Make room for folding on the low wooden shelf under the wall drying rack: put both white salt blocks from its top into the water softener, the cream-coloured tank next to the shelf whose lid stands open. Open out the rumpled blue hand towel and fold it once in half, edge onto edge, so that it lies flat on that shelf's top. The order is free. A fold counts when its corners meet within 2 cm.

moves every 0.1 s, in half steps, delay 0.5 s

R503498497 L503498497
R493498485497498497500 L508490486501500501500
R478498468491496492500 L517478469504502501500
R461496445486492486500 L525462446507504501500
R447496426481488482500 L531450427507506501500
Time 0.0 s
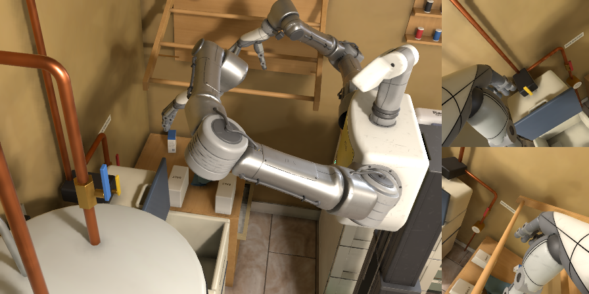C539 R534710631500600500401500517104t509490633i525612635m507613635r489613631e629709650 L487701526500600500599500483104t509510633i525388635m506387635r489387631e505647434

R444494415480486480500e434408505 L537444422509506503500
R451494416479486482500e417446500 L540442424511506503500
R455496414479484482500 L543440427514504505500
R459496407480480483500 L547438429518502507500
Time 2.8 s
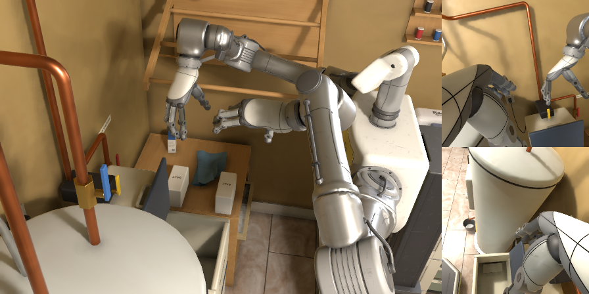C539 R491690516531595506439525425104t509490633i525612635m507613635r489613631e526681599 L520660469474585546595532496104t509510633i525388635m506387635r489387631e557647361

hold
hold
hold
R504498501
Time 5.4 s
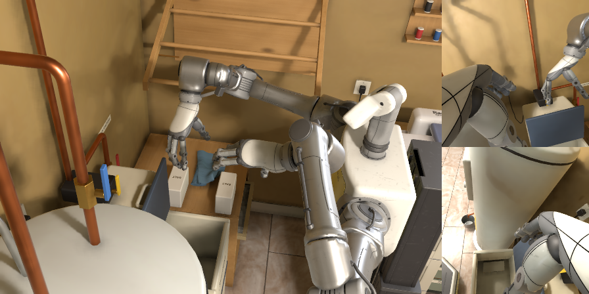C539 R491719517531595505439524425104t509490633i525612635m507613635r489613631e526711600 L521689469474585546595532496104t509510633i525388635m506387635r489387631e558675360

R503534503e499538499 L503536503e497536503
R501536501e499538499 L503536503e499538501
R501538501e499540499 L504536501e497540500
R503534503e499540499 L504534501e496538501
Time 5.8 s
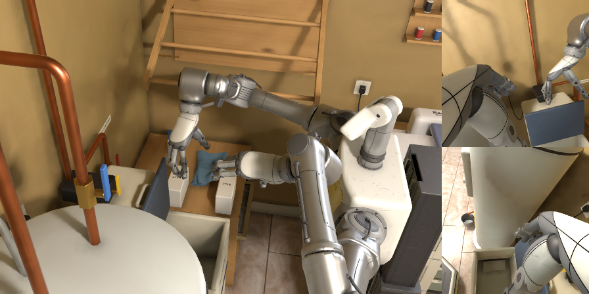C539 R491728517531595505439524425104t509490633i525612635m507613635r489613631e526720600 L521698469474585546595532496104t509510633i525388635m506387635r489387631e558684360

R504534501e500538500 L503534503e496536501
R504534501e499536499 L503532503e497538503
R503538503e499542499 L503538503e497542503
R503542503e499546499 L503544503e497544500
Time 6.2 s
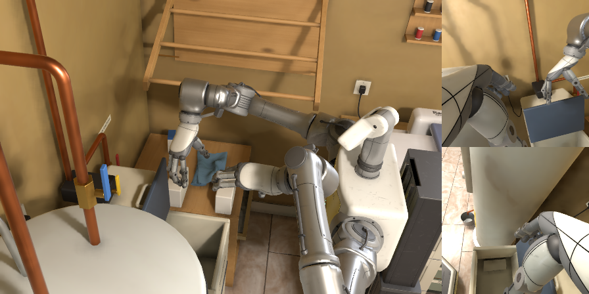C539 R491737517531595505439524425104t509490633i525612635m507613635r489613631e526728600 L521706469474585546595532496104t509510633i525388635m506387635r489387631e558692360

R501542501e499544499 L501542501e497544500
R501538501e499542499 L503538500e497542500
R504536501e499540499 L504536501e497540500
R504538501e500542500 L503538503e499540501
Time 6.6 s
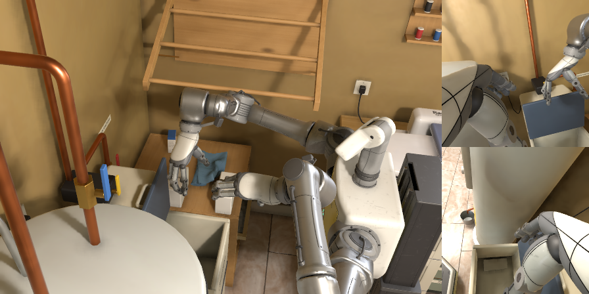C539 R491745517531595506439524425104t509490633i525612635m507613635r489613631e526736600 L521714469474585546595532496104t509510633i525388635m506387635r489387631e558701360

R503540503e500544500 L503540503e497542503
R501542501e500546500 L503542503e496544501
R501542501e499544499 L503542503e497544500
R501540501e499544499 L503540500e497544500
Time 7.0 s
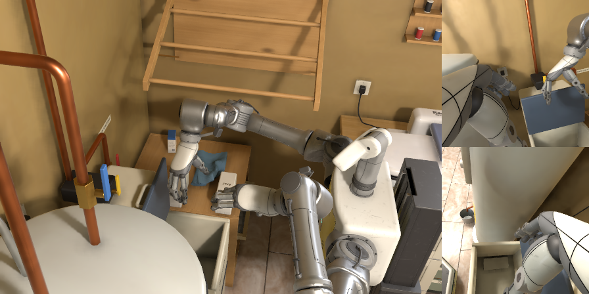C539 R491754517531595505439524425104t509490633i525612635m507613635r489613631e526745600 L521724469474585546595532496104t509510633i525388635m506387635r489387631e558710360

R503538503e500542500 L503538500e497540500
R504534501e500538500 L503534503e499536501
R504536501e499540499 L503536503e497538503
R501538501e499542499 L504538501e496542501
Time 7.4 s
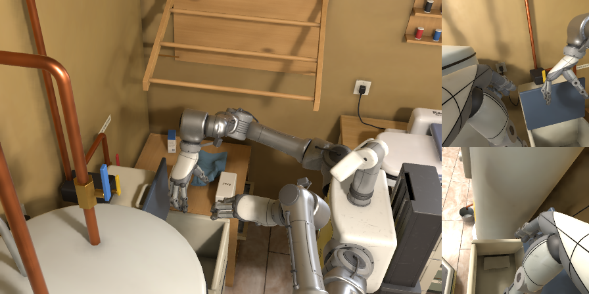C539 R491763517531595505439524425104t509490633i525612635m507613635r489613631e526755600 L521733469474585546595532496104t509510633i525388635m506387635r489387631e558719360

R501538501e500542500 L501540501e497540500
R501536501e500540500 L501536501e499538501
R503536503e500540500 L504534501e499538501
R504536501e500540500 L504534501e497538503
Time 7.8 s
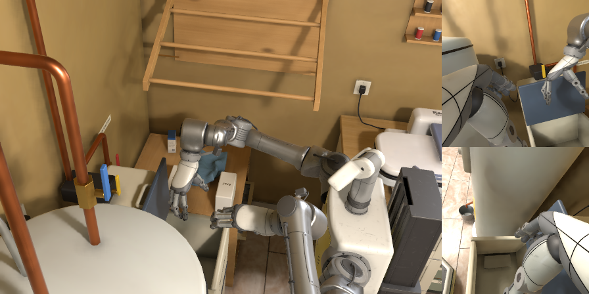C539 R491772517531595505439524425104t509490633i525612635m507613635r489613631e526763600 L521741469474585546595532496104t509510633i525388635m506387635r489387631e558727360

R504536501e500540500 L503536503e496538501
R501532501e499536499 L503534503e496538501
R501526501e500534497 L503528503e497536503
R501520501e500528497 L501520501e497530503
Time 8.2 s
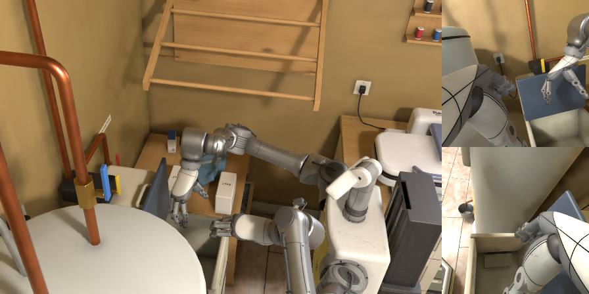C539 R491780517531595505439524425104t509490633i525612635m507613635r489613631e526772600 L521750469474585546595532496104t509510633i525388635m506387635r489387631e558736360

R504514501e499520499 L501512501e496520501
R504508501 L503506503e496510501
hold
R501500501
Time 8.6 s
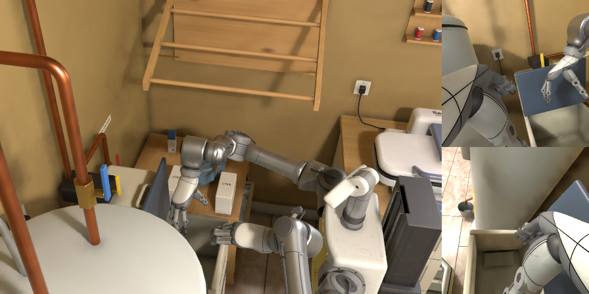C539 R491787517531595505439524425104t509490633i525612635m507613635r489613631e526779600 L521757469474585546595532496104t509510633i525388635m506387635r489387631e557744360

hold
hold
R507506524500502503500
R515512551499504504500
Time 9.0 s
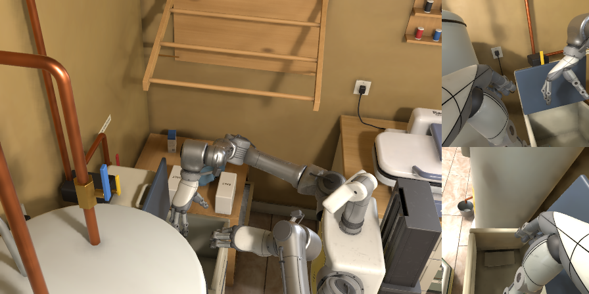C539 R491790517531595505439524425104t509490633i525612635m507613635r489613631e526782600 L521759469474585546595532496104t509510633i525388635m506387635r489387631e557747361

R521518579497506506500
R524522593497508509500
R528524600499510507500
R531526600500512506500
R531528600500514506500
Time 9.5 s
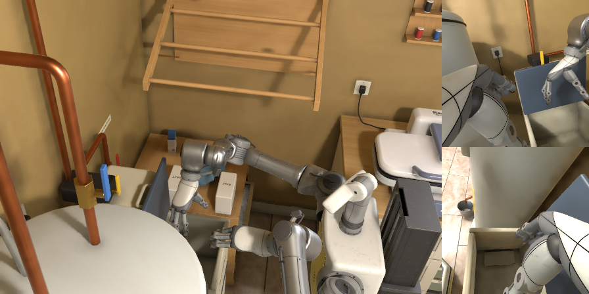C539 R492791520530595505438524426104t509490633i525612635m507613635r489613631e529784604 L521759469474585546595532496104t509510633i525388635m506387635r489387631e557747361

R533530599501518504500
R531534597501520501500
R530538596503524500500
R530542593503526497500
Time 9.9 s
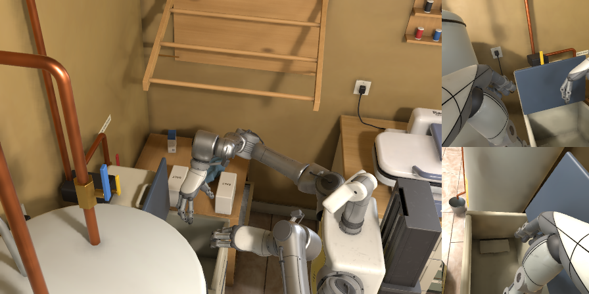C539 R497796540524597502431518430104t509490633i525612635m507613635r489613631e543790623 L521759469474585546595532496104t509510633i525388635m506387635r489387631e557747361

R528548592504528496500
R521552590504530493500
R515556587506530491500
R508560586507530490500 L501500499
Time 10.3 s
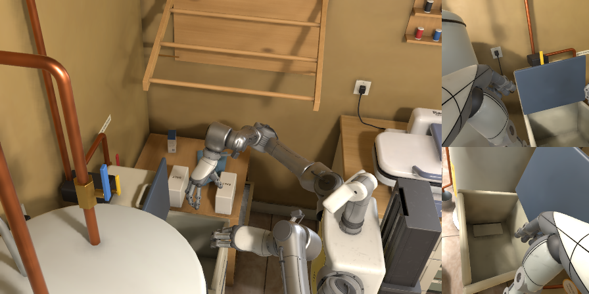C539 R503803561521598498422516440104t509490633i525612635m507613635r489613631e563794638 L521759469474585546595532496104t509510633i525388635m506387635r489387631e557747361

R506562586507530490500
R503564583507528490500
R500564583507528490500
R501564585506526491500
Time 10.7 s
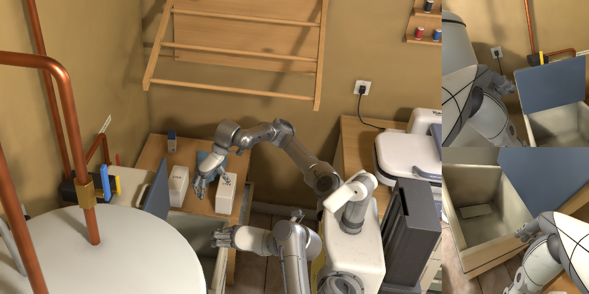C539 R509814581524597496411520459104t509490633i525612635m507613635r489613631e582795647 L521759469474585546595532496104t509510633i525388635m506387635r489387631e557747361

R507562585506522494500
R515560585508520500500
R522556583510518504500
R527554584510516507500
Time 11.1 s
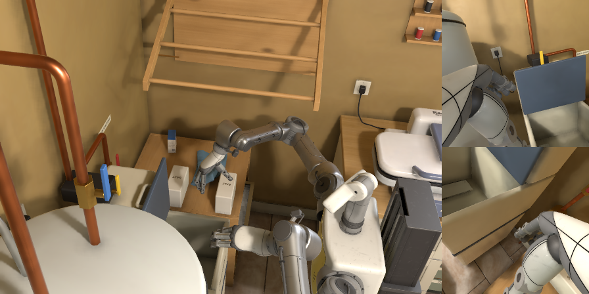C539 R510828600531595493406529480104t509490633i525612635m507613635r489613631e593796650 L521759469474585546595532496104t509510633i525388635m506387635r489387631e557747361

R530554584510516507500
R531552580509516508500
R528546575509514508500
R523536559507510507500
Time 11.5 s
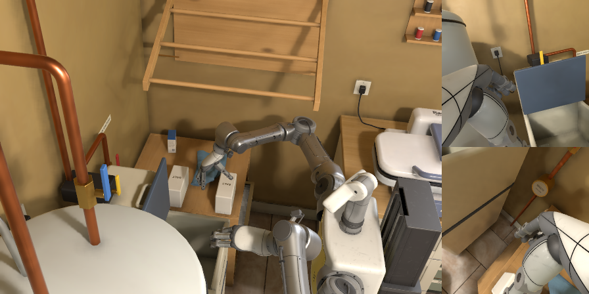C539 R512842618533594492405533498104t509490633i525612635m507613635r489613631e605796651 L521759469474585546595532496104t509510633i525388635m506387635r489387631e557747361

R518524539504508504500
R510512518
R504502504
hold
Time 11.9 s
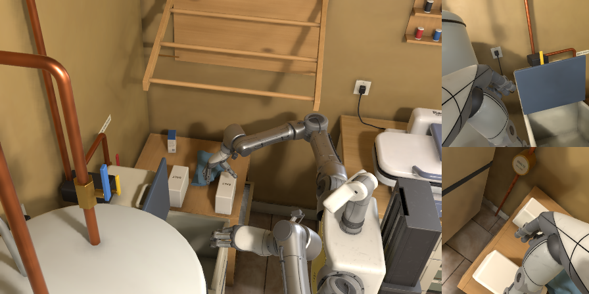C539 R517853637527596494404527511104t509490633i525612635m507613635r489613631e617792652 L521759469474585546595532496104t509510633i525388635m506387635r489387631e557747361

hold
hold
R501496499501500501500
R500496497
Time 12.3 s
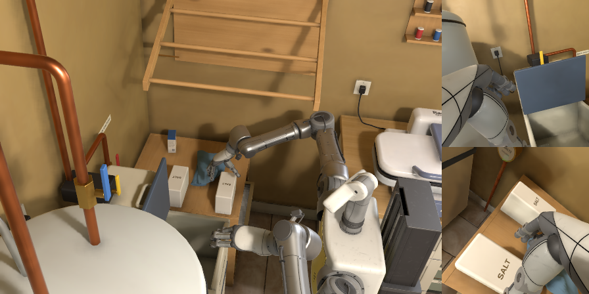C539 R520858644524597495404524516104t509490633i525612635m507613635r489613631e620790652 L521759469474585545595532496104t509510633i525388635m506387635r489387631e557747361

hold
R500498497
hold
hold
E500498
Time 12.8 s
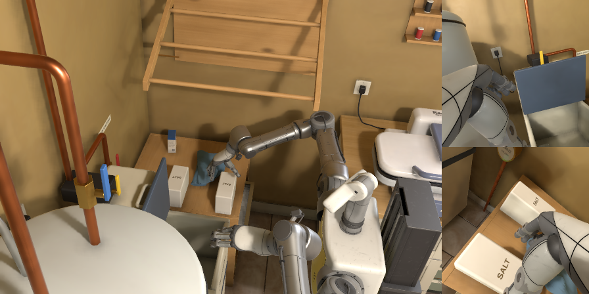C539 R520858644523597496404524516104t509490633i525612635m507613635r489613631e620790652 L521759469474585545595532496104t509510633i525388635m506387635r489387631e557747361

E500481
E501452
E502423
E503407
E502413
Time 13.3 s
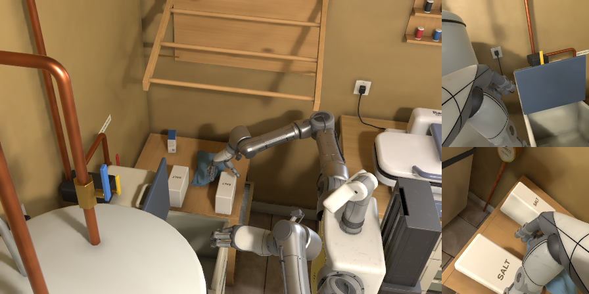C539 R520858644523597496404524516104t509490633i525612635m507613635r489613631e620790652 L521759469474585545595532496104t509510633i525388635m506387635r489387631e557747361

E502439
hold
hold
hold
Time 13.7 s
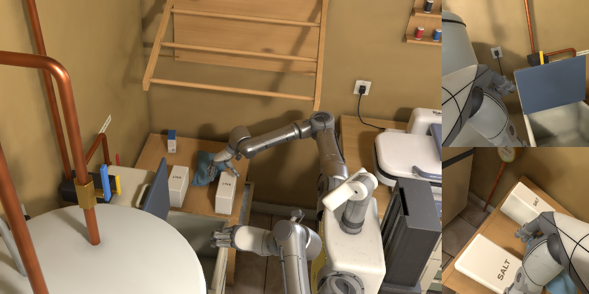C539 R520858644523597496404524516104t509490633i525612635m507613635r489613631e620790652 L521759469474585545595532496104t509510633i525388635m506387635r489387631e557747361

hold
hold
hold
hold
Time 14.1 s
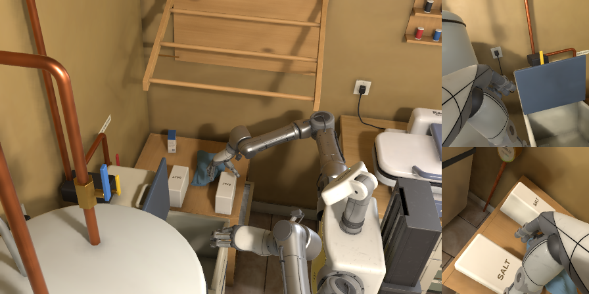C539 R520858644523597496404524516104t509490633i525612635m507613635r489613631e620790652 L521759469474585545595532496104t509510633i525388635m506387635r489387631e557747361

Re497528500
Re500554500
R501498499e501576499
Re500562497
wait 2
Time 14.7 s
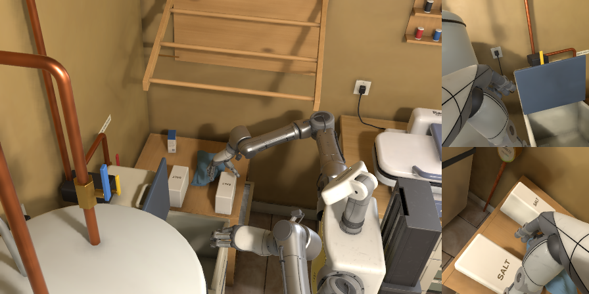C539 R520858644523597496404524516104t509490633i525612635m507613635r489613631e620791652 L521759469474585545595532496104t509510633i525388635m506387635r489387631e557747361

hold
hold
R507522496
R511546494500502500500
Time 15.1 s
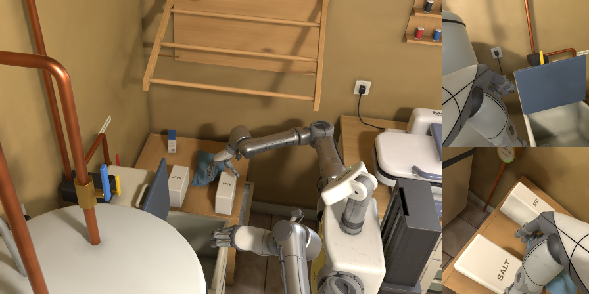C539 R520858644523597496404524516104t509490633i525612635m507613635r489613631e621802651 L521759469474585545595532496104t509510633i525388635m506387635r489387631e557747361

R514562494
R516568493
R517564494
R516554496
R513546496
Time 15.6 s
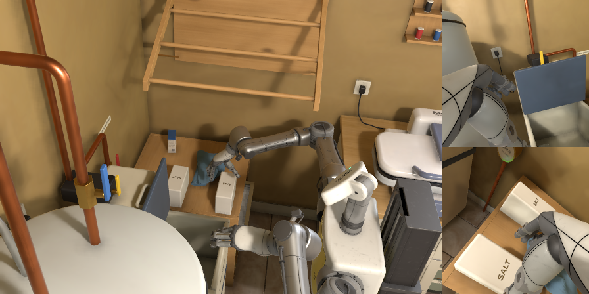C539 R521862644524597496404524517104t509490633i525612635m507613635r489613631e622805651 L521759469474585545595532496104t509510633i525388635m506387635r489387631e557747361

R511536497
R508522497
hold
Ri500497501
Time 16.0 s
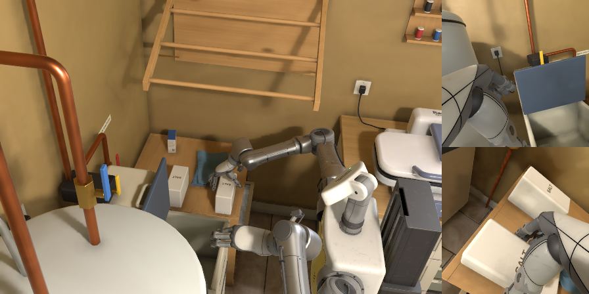C539 R524876643524597496404524517104t509490633i525612635m507613635r489613631e624813650 L521759469474585545595532496104t509510633i525388635m506387635r489387631e557747361

Ri500496501
Rt500502500i500497501m500498500r500498500
R506504500t501505501m500495500r500495500
Rt501506500m500495500r500495500
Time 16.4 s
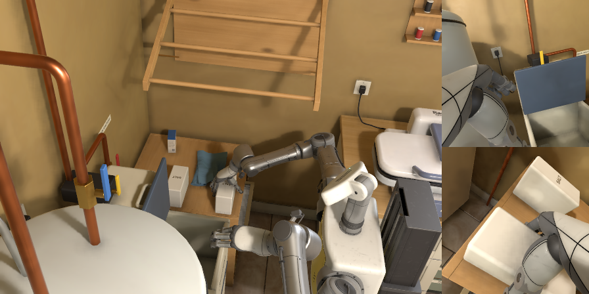C539 R525882642523597495404524517104t509490633i525615634m507613635r489613631e625816649 L521759469474585546595532496104t509510633i525388635m506387635r489387631e557747361

Rt501506500i500499500m500495500r500495500
R506502500t501504500m500495500r500495500
Rt501505500m500499500r500495500
Rt501506500r500500501
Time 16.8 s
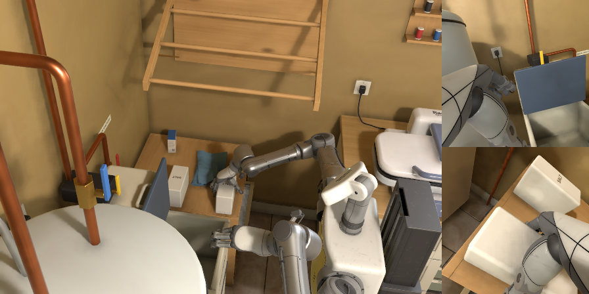C539 R525882642523597496404524517104t509491633i525613634m506612635r489612631e625816649 L521759469474585546595532496104t509510633i525388635m506387635r489387631e557747361

Rt501506500r500501500
Rt501506500
Rt501506500
Rt501506500
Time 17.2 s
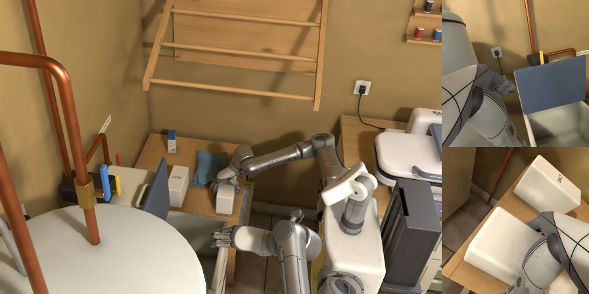C539 R525882642523597496404524517096t510498634i525613634m507607635r489607631e625816649 L521759469474585545595532496104t509510633i525388635m506387635r489387631e557747361

Rt501506500
Rt500507500i500492502m500497500r500498501
Rt501521499i499483504m500492501r500496501
Rt502534494i499476503m500487500r500494501
Rt502537492i499479502m500485500r500494501
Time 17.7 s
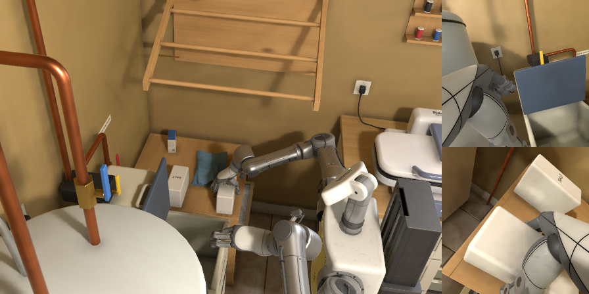C539 R525882642523597496404524517085t512509634i525613634m507608635r489608631e625816649 L521759469474585545595532496104t509510633i525388635m506387635r489387631e557747361

Rt502534493i499481502r500493501
Rt501532493
R497498500t501532493
Rt501532494
Rt501533494
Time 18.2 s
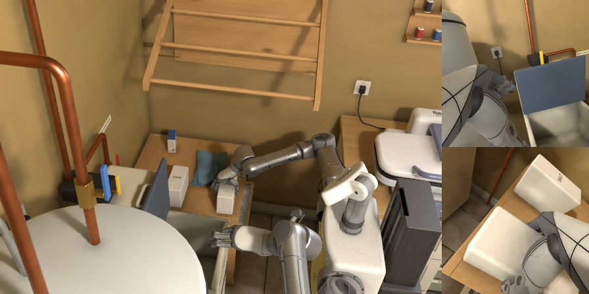C539 R526882642523597496404523517073t513516633i525605636m507606635r489606632e626816649 L521759469474585546595532496104t509510633i525388635m506387635r489387631e557747361

Rt501533494
Rt500533494
Rt500533494i499483502
Rt500533494
R494498500499500493500t500533494
R484494501497500480500t500533494
R473488504494500466500t500533494
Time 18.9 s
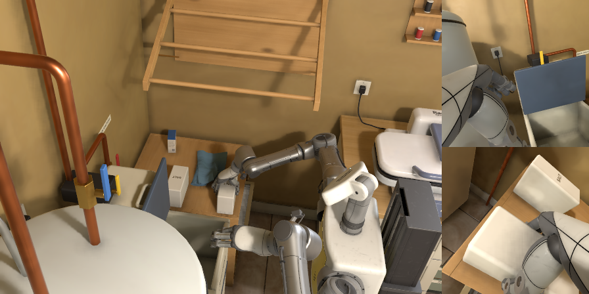C539 R526882642522597496404522518073t513515633i525604636m507605635r489605632e626816649 L521759469474585545595532496104t509510633i525388635m506387635r489387631e557747361

R466486506491500460500t500533494
R465488507493500459500t499533494
R465490507493498459500t499533494i500484502
R466488506491498463500t499533494
R477480503494498477500t499533494
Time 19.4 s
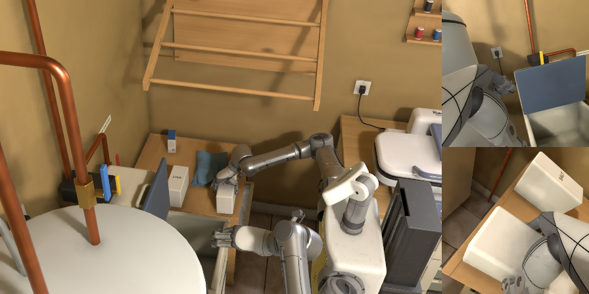C539 R524881643533594494407533518073t513515633i525604637m507604636r489605632e618816649 L521759469473585545595532496104t509510633i525388635m506387635r489387631e557747361

R490470501t499533494r501495500
R499454501t498532494
R499440501t502533493i498479502m500488500r500495500
R496432499t502532492i498478502
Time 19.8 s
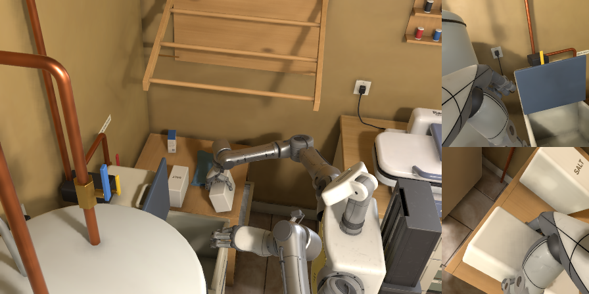C539 R518879644558580489421559515073t513515633i525604637m507604636r489604632e597819647 L521760469474585545595532496104t509510633i525388635m506387635r489387631e557747361

R492424497t502532492
R493438499t502532493
R494456500t502531493
Rt502531493
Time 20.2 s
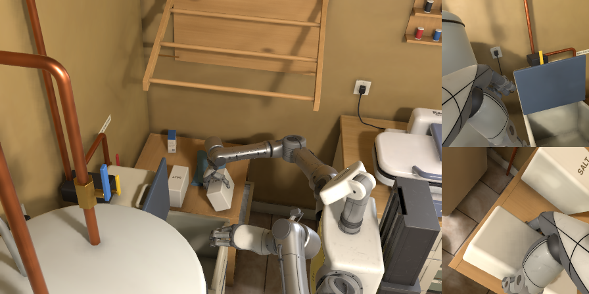C539 R518875644562578488423563514073t513518633i526606636m508607635r490607631e594816647 L521759470474585545595531496104t509510633i525388635m506387635r489387631e557747361

Rt502531493
Rt502531493
Rt502531493
R497480494t502531493
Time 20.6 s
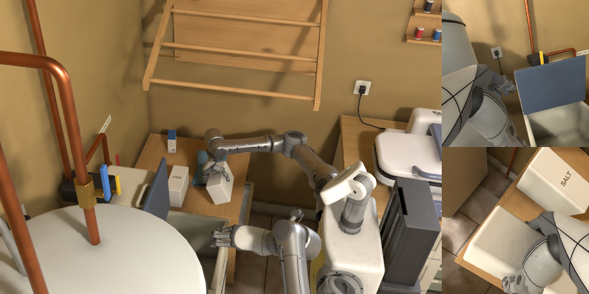C539 R517866644562578488423563513073t513518633i526606636m508607636r489607631e594813648 L521759469474585545595531496104t509510633i525388635m506387635r489387631e558747360

R494474486503494503500t502531493
R491464472503486503500t502531493
R489454458504478501500t502531493
R487450445504474501500t502531493
R484444436503468503500t502531493
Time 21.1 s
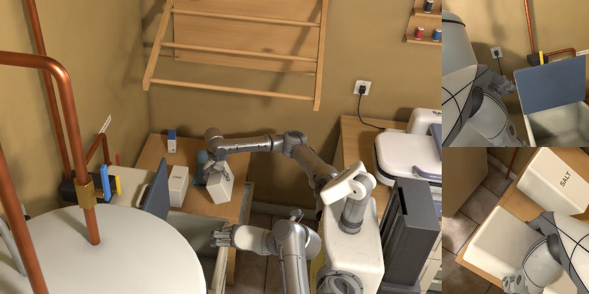C539 R517866644562578488423563513073t513518633i526606636m507607636r489607631e594812648 L521759470474585545595531496104t509510633i525388635m506387635r489387631e558747360

R483440429503464503500t502531493
R483436429503464503500t502531493e465478493
R484436428503464503500t502531493e462470493
R482436428503464503500t502531493e462468493
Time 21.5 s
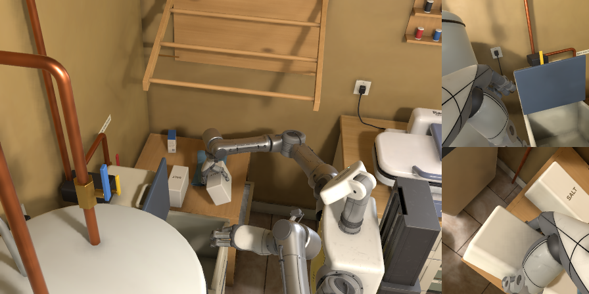C539 R515861636562578498422562502073t513518633i526606636m507607636r489607631e591811648 L521759470474585545595531496104t509510633i525388635m506387635r489387631e558747360

R483438426503464503500t502531493e458460492
R484436428503464503500t502531493e459462490
R484434428503464503500t502531493e456460487
R484434428503464503500t502531493e448452482
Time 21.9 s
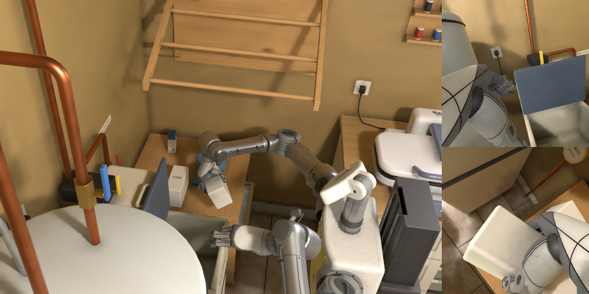C539 R512851623559579516423561481073t513518633i526606636m508607636r489607631e584808646 L521759470474585545595531496104t509510633i525388635m506387635r489387631e557747360

R484432428503464503500t502531493e449446480
R486430429501464504500t502531493e449448477
R486428429501464504500t502531493e450448473
R486428429501464504500t502531493e450442470
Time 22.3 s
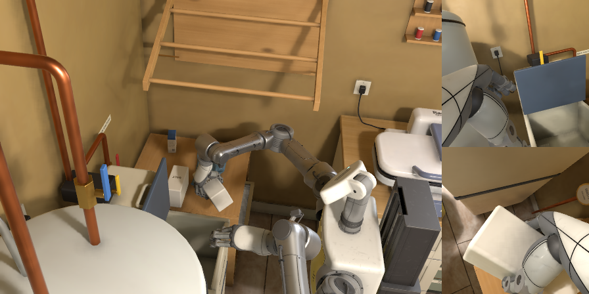C539 R508841608551579533431561461073t513518633i526606636m508607636r489607631e575800644 L521759470474585545595531496104t509510633i525388635m506387635r489387631e557746360

R484424428501464504500t502531493e452446469
R484420428501464504500t502531493e456442468
R486418429501464504500t502531493e458440463
R484412431501464504500t502531493e459436459
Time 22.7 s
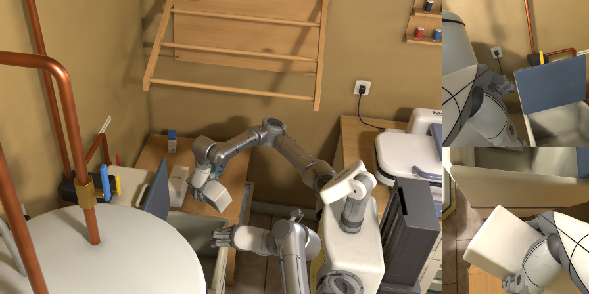C539 R505830595540579547444561445073t513518633i526606636m508607636r489607631e565789639 L521760469474585545595531496104t509510633i525388635m506387635r489387631e557747361

R483408429501464504500t502531493e460432455
R482414425501470501500t502531493e456440448
R482426419500476500500t502531493e456442442
R480450407500486500500t502531493e450454434
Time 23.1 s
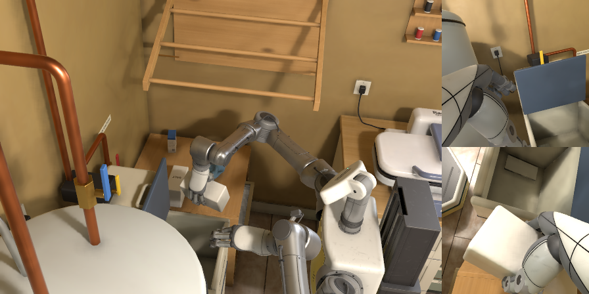C539 R501817581525579557461561432073t513518633i526606636m508607636r489607631e555777632 L521760469474585545595531496104t509510633i525388635m506387635r489387631e557747361

R479470394499494499500t502531493e443474427
R479482388499496499500t502531493e441486418
R479486391499496499500t502531493e445494417
R481494397499498499500t502531493e450502419
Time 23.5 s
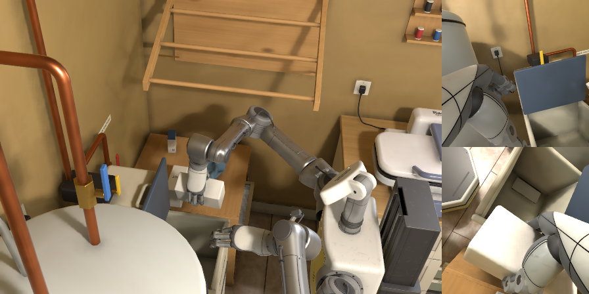C539 R496802566511578561478562425073t513518633i526606636m508607636r489607631e546764621 L521760469474585545595531496104t509510633i525388635m506387635r489387631e557747361

R484510408499498499500t502531493e459512431
R490538439497498500500t502531493e472524458
R496562470t502531493e484542490
R500574494t502531493e490548504
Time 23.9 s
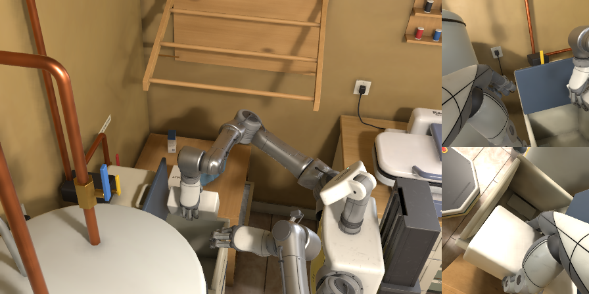C539 R490801543511578562483563424073t513518633i526606636m508607636r489607631e533761603 L520760469474585545595531496104t509510633i525388635m506387635r489387631e557747361

R503576500t502531493e496548513
R503576500t502531493e496548510
R504574499t502531493e496548507
R506570503t502531493e499546510
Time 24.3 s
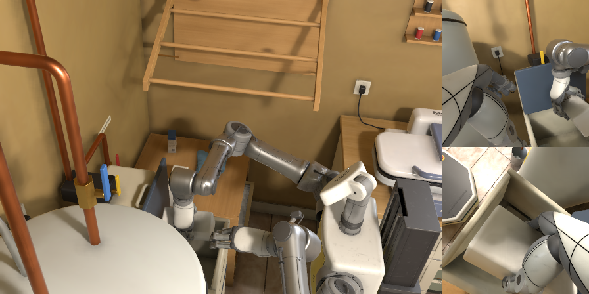C539 R488811529513578562486563424073t513518633i526607636m508607635r489607631e525766593 L521760468474585546595531496104t509510633i525388635m506387635r489387631e557746361

R506566508t502531493e501542513
R506560514t502531493e504544516
R506554520t502531493e507544518
R507550521t502531493e510550521 Le494504503
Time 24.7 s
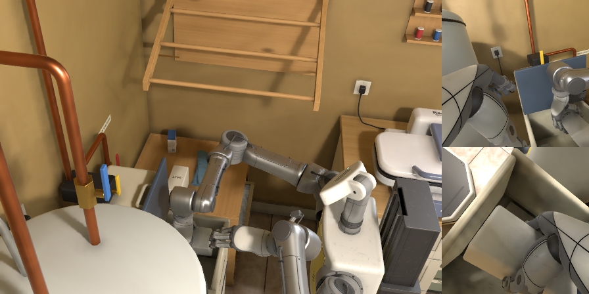C539 R487831530513578562486563424073t513518633i526607636m508607635r489607631e524777595 L521760469474585546595531496104t509510633i525388635m506387635r489387631e557747361

R507550521t502531493e511550520
R506546517t502531493e511540517
R504542513497500503500t502531493e510534513
R503538506494500503500t502531493e510530513
